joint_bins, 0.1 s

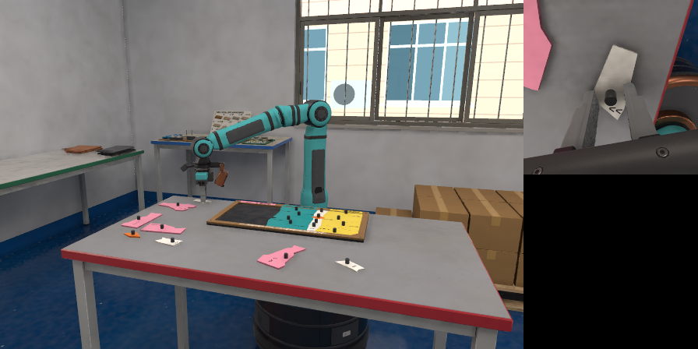R joints 52 -6 114 0 71 -162, 380 -412 18, 0 0 -100, -94 -33 0, 28. Base. Camera 1852 340 477, -93 -31 -21, -31 95 0

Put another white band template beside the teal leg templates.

128 128 128 128 129 128 0 128 128 128
